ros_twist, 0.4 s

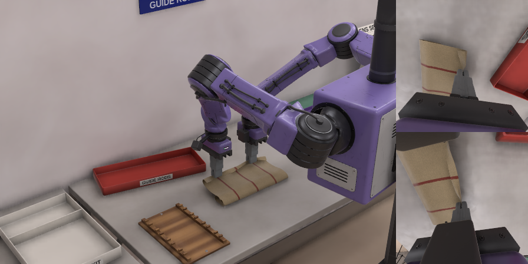R 499 -59 848, 0 0 -100, 99 -14 0, 2. L 519 82 849, -1 0 -100, 99 -14 -1, 2. Base. Camera -582 1209 1815, 64 -61 -46, -70 -72 -2

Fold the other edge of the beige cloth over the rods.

right_twist: {linear: {x: -0.006, y: 0.001, z: -0.052}, angular: {x: 0.00, y: 0.01, z: 0.00}}
right_gripper: {position: 0.000}
left_twist: {linear: {x: -0.005, y: 0.004, z: -0.052}, angular: {x: 0.00, y: 0.00, z: 0.00}}
left_gripper: {position: 0.000}
cmd_vel: {linear: {x: 0.000, y: 0.000}, angular: {z: 0.000}}
